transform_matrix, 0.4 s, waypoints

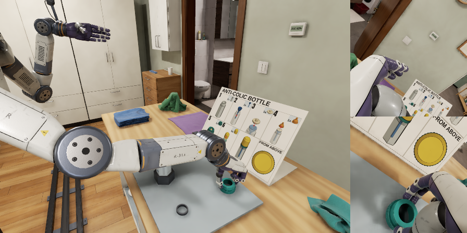R 729 -305 40, 0 0 -100, 100 -1 0, 45, tips 15 15 125, 23 76 126, 6 75 126, -10 41 66, -21 40 59. L 447 274 544, 53 -82 -22, -84 -54 0, 96, tips 15 12 123, 21 -106 124, 4 -106 125, -13 -107 122, -28 -104 102. Base. Camera 341 -683 525, 41 82 -40, 89 -46 -3
right matrix: 0.013 1.000 -0.004 0.729 1.000 -0.013 0.000 -0.305 -0.001 -0.004 -1.000 0.040; gripper: 0.045; thumb: 0.015 0.015 0.125; index: 0.023 0.076 0.126; middle: 0.006 0.075 0.126; ring: -0.010 0.041 0.066; little: -0.021 0.040 0.059
left matrix: 0.115 -0.841 0.528 0.447 -0.184 -0.541 -0.821 0.274 0.976 -0.002 -0.217 0.544; gripper: 0.096; thumb: 0.015 0.012 0.123; index: 0.021 -0.106 0.124; middle: 0.004 -0.106 0.125; ring: -0.013 -0.107 0.122; little: -0.028 -0.104 0.102
base: 0.000 0.000 0.000

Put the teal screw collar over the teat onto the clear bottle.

right matrix: -0.313 0.950 -0.003 0.711 0.950 0.313 -0.004 -0.296 -0.003 -0.004 -1.000 0.090; gripper: 0.029; thumb: 0.016 0.025 0.124; index: 0.023 0.070 0.125; middle: 0.006 0.070 0.125
left matrix: 0.115 -0.841 0.528 0.447 -0.184 -0.540 -0.821 0.274 0.976 -0.002 -0.217 0.543
base: 0.000 -0.001 0.000
